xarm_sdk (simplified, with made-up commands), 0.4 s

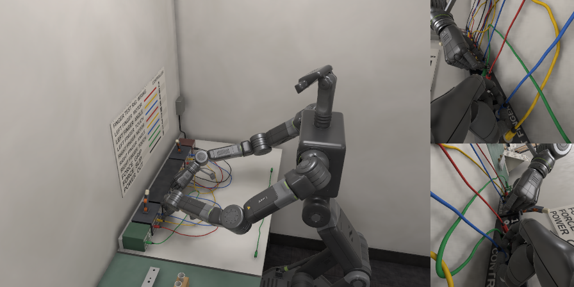R 645 -49 34, 58 14 -80, 7 97 22, 1, tips 19 35 106, 20 57 107, 7 46 62, -10 43 56, -22 42 50. L 645 110 33, 59 7 -81, 3 99 10, 1, tips 19 -35 106, 20 -57 108, 7 -45 62, -10 -43 55, -22 -42 51. Base. Camera 80 1436 1296, 20 -83 -53, -97 -22 -1
right.set_servo_cartesian([644.8, -49.2, 34.0, 164.4, 34.0, 167.2])
right.set_gripper_position(9)
right.move_thumb(18.7, 35.2, 106.3)
right.move_index(19.6, 56.7, 107.4)
right.move_middle(6.5, 45.6, 62.4)
right.move_ring(-9.9, 43.2, 55.9)
right.move_little(-21.9, 41.9, 50.3)
left.set_servo_cartesian([644.7, 109.6, 33.3, 172.7, 35.6, 174.3])
left.set_gripper_position(8)
left.move_thumb(19.2, -35.0, 106.4)
left.move_index(19.8, -57.0, 108.5)
left.move_middle(6.5, -44.8, 62.5)
left.move_ring(-10.0, -42.8, 55.4)
left.move_little(-22.2, -41.6, 50.6)
base.move(0.0, 0.0, 0.0)

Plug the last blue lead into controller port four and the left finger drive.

right.set_servo_cartesian([647.2, -49.5, 34.0, 164.4, 34.0, 167.2])
right.set_gripper_position(55)
right.move_thumb(18.6, 32.0, 106.2)
right.move_index(18.1, 60.6, 107.3)
right.move_middle(6.5, 45.6, 62.5)
right.move_ring(-10.0, 43.3, 56.0)
right.move_little(-22.3, 41.9, 50.0)
left.set_servo_cartesian([646.9, 109.4, 33.0, 172.7, 35.6, 174.2])
left.set_gripper_position(53)
left.move_thumb(19.3, -31.1, 107.2)
left.move_index(18.3, -61.2, 108.3)
left.move_middle(6.5, -44.8, 62.6)
left.move_ring(-10.1, -42.8, 55.2)
left.move_little(-21.8, -41.5, 50.6)
base.move(-0.2, 0.0, 0.0)
